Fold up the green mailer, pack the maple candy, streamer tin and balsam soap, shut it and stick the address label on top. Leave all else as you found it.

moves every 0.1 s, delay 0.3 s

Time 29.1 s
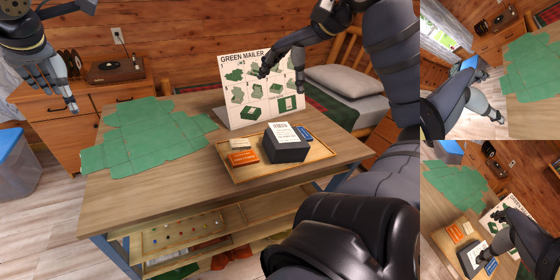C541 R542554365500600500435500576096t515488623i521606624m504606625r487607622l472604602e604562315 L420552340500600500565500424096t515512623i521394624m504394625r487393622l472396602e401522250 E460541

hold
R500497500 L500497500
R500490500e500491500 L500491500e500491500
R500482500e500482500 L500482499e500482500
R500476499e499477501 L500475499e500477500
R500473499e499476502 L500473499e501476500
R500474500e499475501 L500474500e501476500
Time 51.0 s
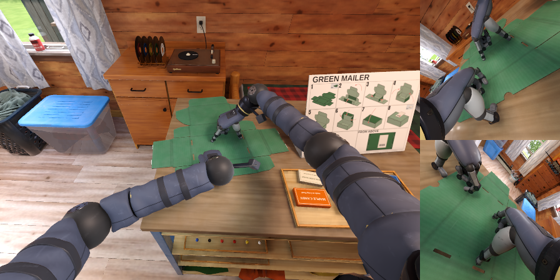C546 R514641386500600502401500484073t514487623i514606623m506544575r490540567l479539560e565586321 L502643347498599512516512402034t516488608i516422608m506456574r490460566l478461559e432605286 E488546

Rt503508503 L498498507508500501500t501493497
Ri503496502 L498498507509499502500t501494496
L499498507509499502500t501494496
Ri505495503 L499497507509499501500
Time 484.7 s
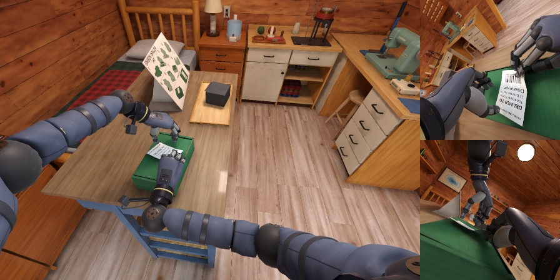C546 R463635353506554584514417553000t515540624i522550625m504551625r487547622l472549609e536627281 L455632375498600507404500472048t513490625i521426625m504427625r488428622l473424609e410567294 E488546

L491493503
L497497500
hold
hold
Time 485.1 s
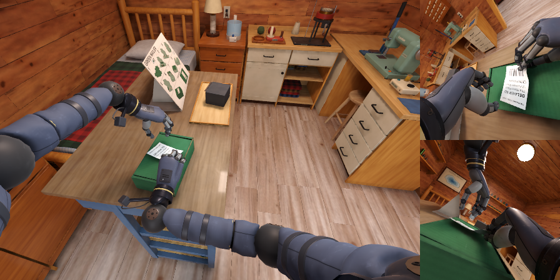C546 R463635353506554584514417553000t515540624i522550625m504551625r487547622l472549609e536627281 L448627377498600507404501472041t515481624i521426625m504425625r488425622l472423609e409564295 E488546

hold
hold
hold
L501500499
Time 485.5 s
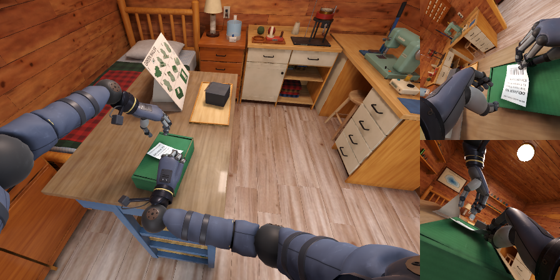C546 R463635353506554584514417553000t515540624i522550625m504551625r487547622l472549609e536627281 L447626377498600507404500472040t515481624i521426625m504425625r488425622l472423609e408564295 E488546

hold
hold
hold
R501496501500499500500
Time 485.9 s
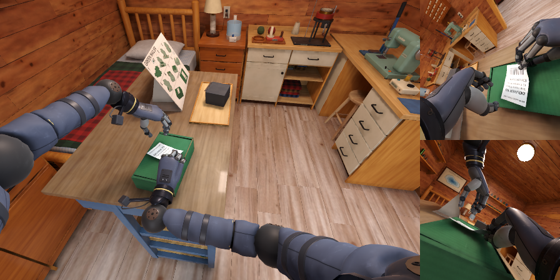C546 R463635353506554584514417553000t515540624i522550625m504551625r487547622l472549609e536627281 L448626377499600507404500472040t515481624i521426625m504425625r488425622l472423609e408564295 E488546

R503493502500497500500
R505494504500494500500
R506497506500492500500
R507498507500492500500
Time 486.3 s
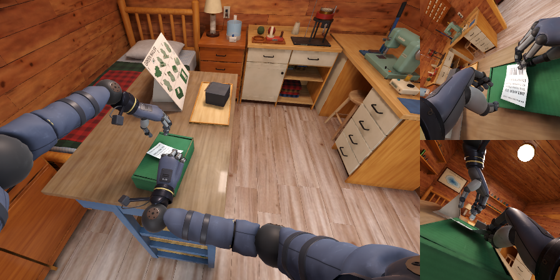C546 R463634353505554584514417553000t515540624i522550625m504551625r487547622l472549609e536627281 L448626377498600507404500472040t515481624i521426625m504425625r488425622l472423609e408564295 E488546

R507499507500492500500
R505502506500492500500
R504505504500493500500
R503507502
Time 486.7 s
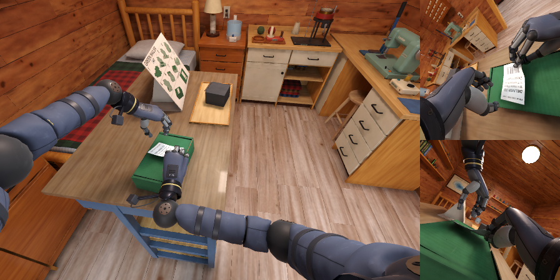C546 R466632356496555584508417555000t515540624i522550625m504551625r487547622l472549609e544627283 L448626377498600507404500472040t515481624i521426625m504425625r488425622l472423609e408564295 E488546

R501508501
L500500500
hold
hold
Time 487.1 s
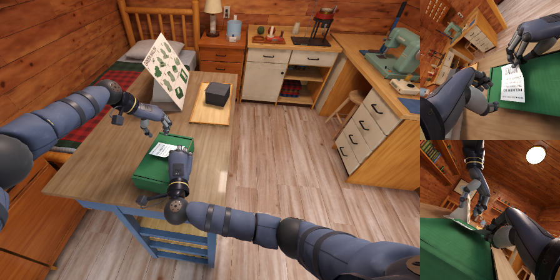C546 R467635358490555583503417555000t515540624i522550625m504551625r487547622l472549609e550626285 L447626377498600507404500472040t515481624i521426625m504425625r488425622l472423609e408564295 E488546

hold
hold
hold
R501499498e502499503
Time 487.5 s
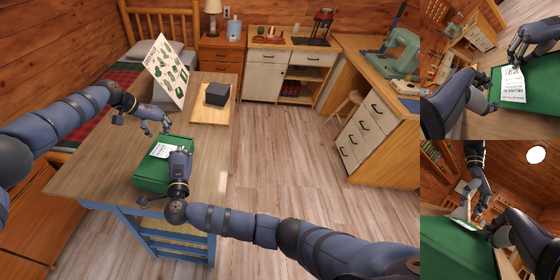C546 R467635358490555583503417555000t515540624i522550625m504551625r487547622l472549609e550626285 L448626377498600507404500472040t515481624i521426625m504425625r488425622l472423609e408564295 E488546

hold
hold
R501500500
hold
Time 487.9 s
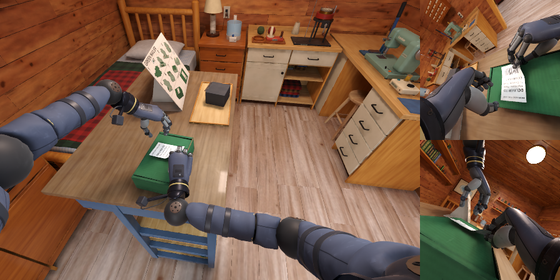C546 R467635357490555583503417555000t515540624i522550625m504551625r487547622l472549609e550626285 L448626377499600507404500472040t515481624i521426625m504425625r488425622l472423609e408564295 E488546

hold
L503503496499505500500
L507508491497512501500
L511512487496516501500
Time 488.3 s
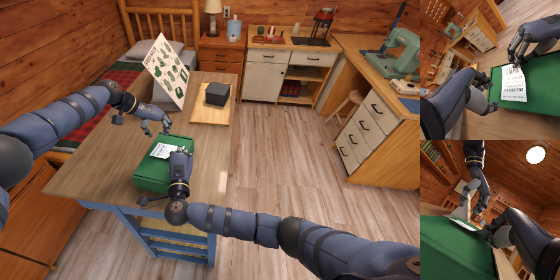C546 R467635357490555583503417555000t515540624i522550625m504551625r487547622l472549609e551626285 L448626377498600507404500472040t515481624i521426625m504425625r488425622l472423609e408564295 E488546

L512514486497517501500
L510516489498513501500
L508519492498507500500
L505518496499502500500
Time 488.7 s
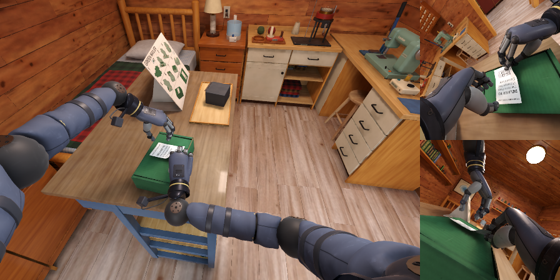C546 R467635357490555583503417555000t515540624i522550625m504551625r487547622l472549609e551626285 L451630373499600503401499490040t515481624i521426625m504425625r488425622l472423609e413566296 E488546

L501515499
Rt502516494i498490496m500494497 L500509500
hold
hold
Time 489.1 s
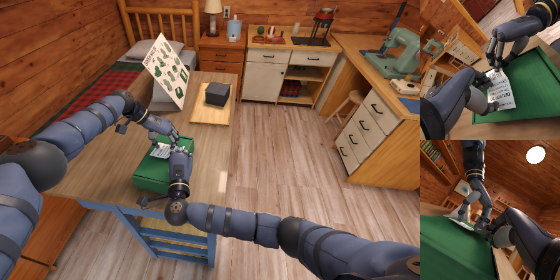C546 R467635357490555583503417555000t515540624i522550625m504551625r487547622l472549609e551626285 L454637370499600502400499499040t515481624i521426625m504425625r488425622l472423609e419571297 E488546

Rt502515494
Rt501507498i500495499m501497499 Lt499499500i500499500
R500498501t501500500i501500500m501500500
Rt500498500i500502500m500502500r500502500l500502500
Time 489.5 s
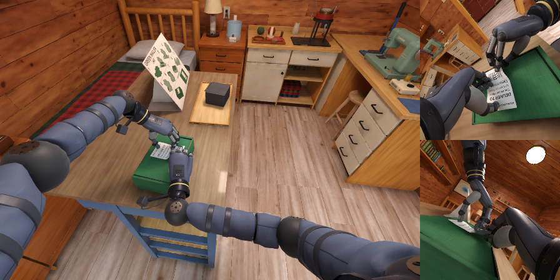C546 R467635357490555583503417555000t515540624i521550625m503551625r487547622l472549609e550626286 L454637371498600502400498499041t515481624i521426625m504425625r488425622l472423609e419571298 E488546

Rt500498500i500507502m499503500r500504500l500504500
R500500502t499498499i500507501m499504500r500505500l500505500 L499508500
R500499502t499493499i500512500m500510500r500509500l500513500
Rt499492499i500511500r500513501l500512500
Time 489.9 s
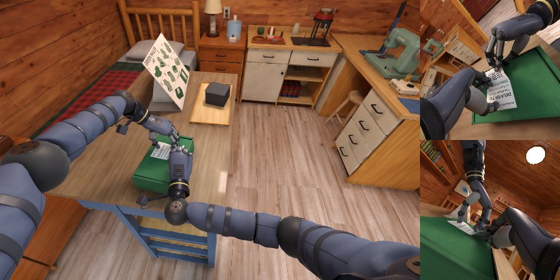C546 R467635358490555583503417555000t516536625i521549625m504552625r487548622l472550609e550626286 L454637371498600502400498499040t515481624i521426625m504425625r488425622l472423609e419571298 E488546

R500499501t498493499i500507499r500510500l500508500
Rl500504500
Rt499498500 Lt498499501
R502500498l500501500
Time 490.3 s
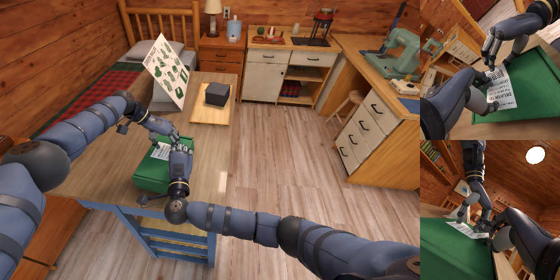C546 R467634358490554583504417555018t516529624i521562626m503562625r487560622l472563609e550626286 L454637371498600502400498499040t515481624i521426625m504426625r488425622l472423609e420571298 E488546

R505500496
R507501494t499501500
R508500492t498502500
R508500492t497503500 Lt497502500
